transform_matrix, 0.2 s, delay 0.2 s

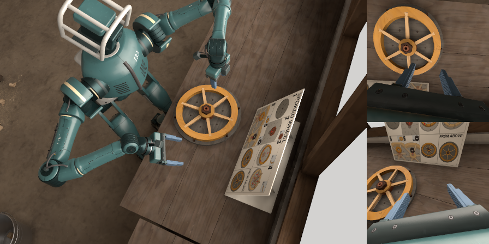R 488 -109 935, 55 55 -62, 71 -71 0, 91. L 419 223 983, 0 0 -100, -14 99 0, 60. Base. Camera 889 -318 2081, -37 25 -90, 74 66 -12
right matrix: 0.439 0.707 0.554 0.488 0.439 -0.707 0.555 -0.109 0.784 0.000 -0.621 0.935; gripper: 0.091
left matrix: -0.990 -0.144 -0.002 0.419 -0.144 0.990 0.001 0.223 0.002 0.001 -1.000 0.983; gripper: 0.060
base: 0.000 0.000 0.000

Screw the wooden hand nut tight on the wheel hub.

done
